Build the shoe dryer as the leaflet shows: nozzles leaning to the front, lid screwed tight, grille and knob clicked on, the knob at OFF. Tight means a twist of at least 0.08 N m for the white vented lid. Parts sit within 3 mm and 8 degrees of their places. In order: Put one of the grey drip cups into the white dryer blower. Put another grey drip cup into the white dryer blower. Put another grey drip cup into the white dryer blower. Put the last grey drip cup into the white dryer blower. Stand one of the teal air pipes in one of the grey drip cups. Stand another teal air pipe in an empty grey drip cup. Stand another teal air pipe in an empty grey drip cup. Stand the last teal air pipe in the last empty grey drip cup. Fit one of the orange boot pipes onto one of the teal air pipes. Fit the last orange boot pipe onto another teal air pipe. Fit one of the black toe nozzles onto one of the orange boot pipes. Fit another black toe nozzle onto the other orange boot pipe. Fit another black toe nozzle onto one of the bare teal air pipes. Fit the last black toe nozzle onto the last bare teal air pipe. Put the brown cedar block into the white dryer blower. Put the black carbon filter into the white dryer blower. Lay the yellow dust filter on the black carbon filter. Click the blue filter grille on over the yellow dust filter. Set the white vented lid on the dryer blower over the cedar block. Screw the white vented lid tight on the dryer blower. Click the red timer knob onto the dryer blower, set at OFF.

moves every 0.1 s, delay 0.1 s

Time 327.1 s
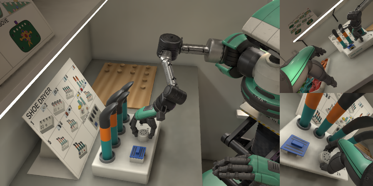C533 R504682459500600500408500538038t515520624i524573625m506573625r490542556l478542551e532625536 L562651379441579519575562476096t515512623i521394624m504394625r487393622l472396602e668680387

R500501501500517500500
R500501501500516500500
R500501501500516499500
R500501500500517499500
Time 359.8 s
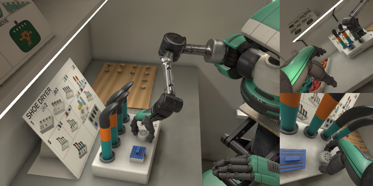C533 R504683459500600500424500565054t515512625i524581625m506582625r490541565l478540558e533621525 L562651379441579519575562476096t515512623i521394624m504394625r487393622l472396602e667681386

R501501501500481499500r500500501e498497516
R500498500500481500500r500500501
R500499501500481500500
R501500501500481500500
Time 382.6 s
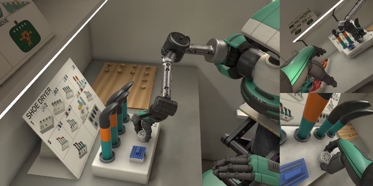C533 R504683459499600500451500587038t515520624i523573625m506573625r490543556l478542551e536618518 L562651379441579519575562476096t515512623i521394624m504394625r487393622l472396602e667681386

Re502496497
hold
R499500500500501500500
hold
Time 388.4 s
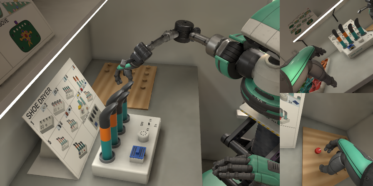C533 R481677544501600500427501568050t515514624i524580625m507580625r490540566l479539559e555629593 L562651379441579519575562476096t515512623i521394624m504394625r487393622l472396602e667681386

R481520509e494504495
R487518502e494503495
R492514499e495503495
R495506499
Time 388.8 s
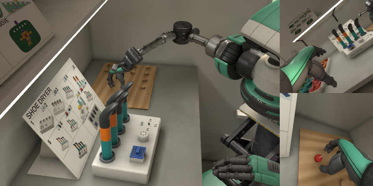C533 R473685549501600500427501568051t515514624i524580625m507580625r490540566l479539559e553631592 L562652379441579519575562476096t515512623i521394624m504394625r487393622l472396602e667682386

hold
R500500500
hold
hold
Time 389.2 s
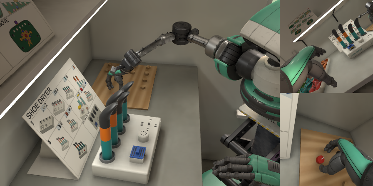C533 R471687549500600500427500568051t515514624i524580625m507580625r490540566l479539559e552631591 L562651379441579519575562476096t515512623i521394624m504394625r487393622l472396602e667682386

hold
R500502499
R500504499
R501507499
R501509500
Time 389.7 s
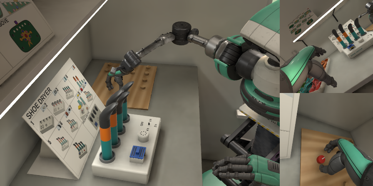C533 R471688549500600500427500568051t515514624i524580625m507580625r490540566l479539559e552631591 L562651379441579519575562476096t515512623i521394624m504394625r487393622l472396602e667682386

R502510500t501505500i500498500m500498500r500500499
R502509500t500502500r499500500
R501508500t500506500i500497500m500497500r500500499
R500507500t500499500i500499500m500499500r500500501
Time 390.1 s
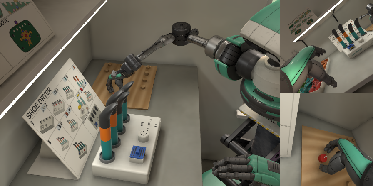C533 R472692549500600500427500568047t515517624i524578625m507578625r490540566l479539559e552631591 L562651379441579519575562476096t515512623i521394624m504394625r487393622l472396602e667682386

R500505500t500499500r501500500
R500503500r500500501
Rr499500500
Rr499500500
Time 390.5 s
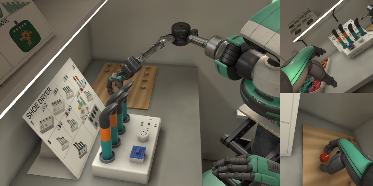C533 R472694549500600500427500568046t515517624i524577625m507577625r491540566l479539559e552632590 L562651379441579519575562476096t515512623i521394624m504394625r487393622l472396602e667682386

R500500500t500503500i500497500m500497500
Rt500508500i500492500m500492500
Rt500512500i500488500m500488500
Rt500511500i500488500m500488500
Rt500502500i500499500m500499500
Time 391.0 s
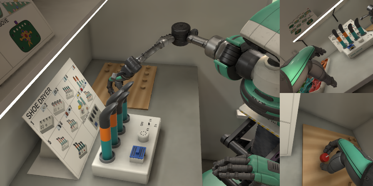C533 R472695548500600500427500568032t515523624i524570626m507570625r490540566l479539559e552632590 L562651379441579519575562476096t515512623i521394624m504394625r487393622l472396602e667682386

Rt501506498i499498499m500498498r500500499
Rt502515496i499495498m499495497r500500497l500500498
Rt502522493i499490497m499490496
Rt502520494i499490497r500500497l501500497
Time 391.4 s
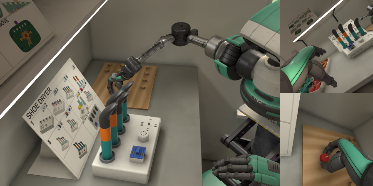C533 R472695548500600500427500568026t515526624i523567625m506567625r490540565l479539559e552632590 L562651379441579519575562476096t515512623i521394624m504394625r487393622l472396602e667682386

Rt501520494i499488497m500489497r500500497
Rl501501497
Rr500500497
Rt502521494i498489497m500489496l500500498
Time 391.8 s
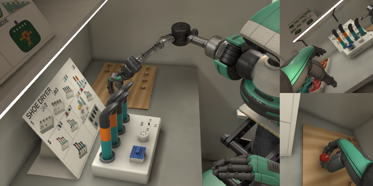C533 R472695548500600500427500568024t515527624i524566625m506566625r490540562l479539556e552632590 L562651379441579519575562476096t515512623i521394624m504394625r487393622l472396602e667682386

Rr500501497l500500498
R500497500
R500494500
R500487500t502521493r500501498l500501498
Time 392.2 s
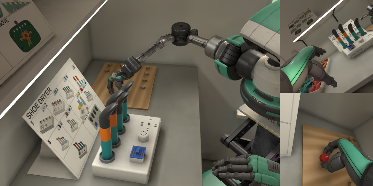C533 R471694548500600500427500568024t515527624i524566625m507566625r490540558l479540553e552632590 L562651379441579519575562476096t515512623i521394624m504394625r487393622l472396602e667682386

R500481500
R501473499
R503469498501498500500r500501499l500501499
R511470492501494500500
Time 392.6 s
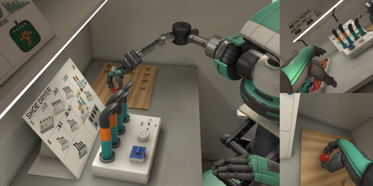C533 R472685548500600500426500568024t515527624i524566625m507566625r490541557l478541551e552631591 L562651379441579519575562476096t515512623i521394624m504394625r487393622l472396602e667682386

R519475486500489500500
R525484482500485500500r500501499
R528492480500483499500e511504510
R529497478500482499500
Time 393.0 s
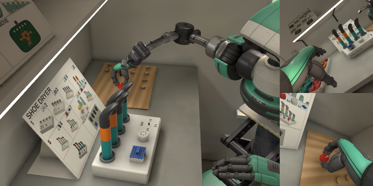C533 R480676542499600500416499554024t515527624i524566625m507566625r490542556l478542550e556632594 L562651379441579519575562476096t515512623i521394624m504394625r487393622l472396602e667682386

R529496477500482500500
R529498478500483499500
R528497478500483499500
R527497479499482499500
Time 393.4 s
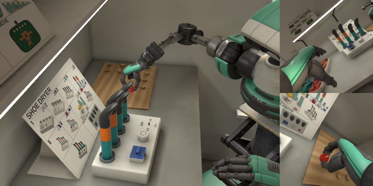C533 R492675532500600501405500531024t515527624i524566625m507566625r490543556l478542550e560634598 L562651379441579519575562476096t515512623i521394624m504394625r487393622l472396602e667681386

R528496479499482499500
R528496478500483499500
R527496476500483500500
R525497472500482500500
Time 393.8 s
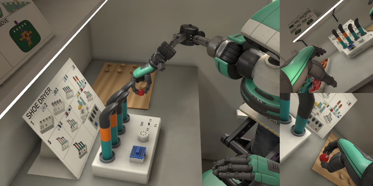C533 R504673523500600501400500506024t515527624i524566625m507566625r490543556l478542550e563636599 L562651379441579519575562476096t515512623i521394624m504394625r487393622l472396602e667681386

R523497469500482500500
R519498466500484499500
R515499464499485499500
R509500461499487499500
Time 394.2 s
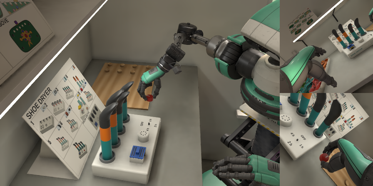C533 R512673509500600501402500481024t515527624i524566625m507566625r490543556l478542550e560634597 L562651379441579519575562476096t515512623i521394624m504394625r487393622l472396602e667681386

R503501460499489500500e478478476
R500502461500490500500
R499501463500491500500
R498503466499493500500
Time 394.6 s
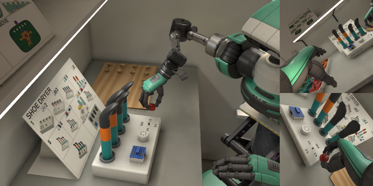C533 R514673493500600501406501465024t515527624i524566625m507566625r490543556l478542550e550625588 L562651379441579518575562476096t515512623i521394624m504394625r487393622l472396602e667681387

R497503470499494500500
R496506478499495500500e491492483
R494509487
R494510495
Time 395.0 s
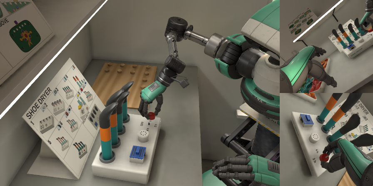C533 R512676482501600501410501457024t515527624i524566625m507566625r490543556l478542550e544621578 L562652379441579519575562476096t515512623i521394624m504394625r487393622l472396602e667681386

R496508499499499501500
R499508501
R500505501500500500500
R500503500
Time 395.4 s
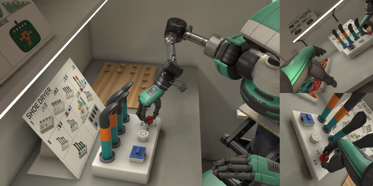C533 R511679481500600500410500456024t515527624i524566625m507566625r490543556l478542550e543621577 L562651379441579519575562476096t515512623i521394624m504394625r487393622l472396602e667682386

hold
hold
hold
R500499501500499499500
R498500501501496498500
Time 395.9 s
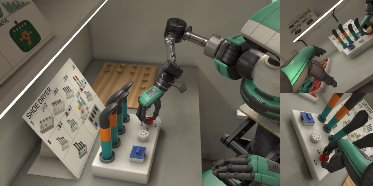C533 R511680481501600500410501457024t515527624i524566625m507566625r490543556l478542550e542622576 L562651379441579519575562476096t515512623i521394624m504394625r487393622l472396602e667682386

R498500501501496498500
R499501501
hold
hold
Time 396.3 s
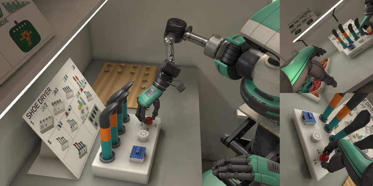C533 R510680481503600501412503453024t515527624i524566625m507566625r490543556l478542550e543622577 L562651379441579519575562476096t515512623i521394624m504394625r487393622l472396602e667682386

hold
R501501500
R501502500
hold
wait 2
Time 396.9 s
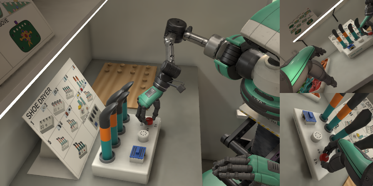C533 R510681481503600501412503453024t515527624i524566625m507566625r490543556l478542550e543622577 L562651379441579519575562476096t515512623i521394624m504394625r487393622l472396602e667682386

R500500500
hold
R500501500
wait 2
R501500500
R501501500
hold
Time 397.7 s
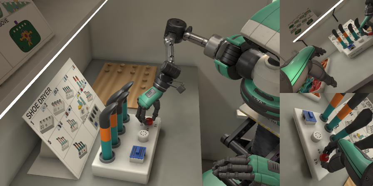C533 R510681481503600501412503453024t515527624i524566625m507566625r490543556l478542550e543622577 L562651379441579519575562476096t515512623i521394624m504394625r487393622l472396602e667682386

R500501501
R500501500
R500501500
hold
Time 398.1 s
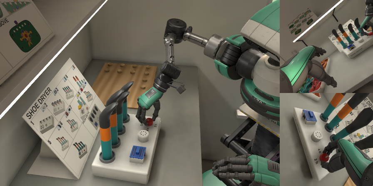C533 R510682481503600501412503453024t515527624i524566625m507566625r490543556l478542550e543623577 L562651379441579519575562476096t515512623i521394624m504394625r487393622l472396602e667682386

R500500501
R500501501
hold
R500501500
R500501500
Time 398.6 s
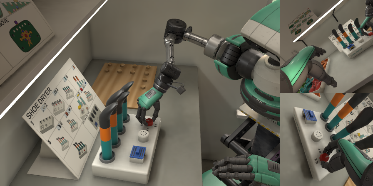C533 R510682481503600501412503453024t515527624i524566625m507566625r490543556l478542550e543623577 L562651379441579519575562476096t515512623i521394624m504394625r487393622l472396602e667682386

R500501500
R500501500
R500501500
hold
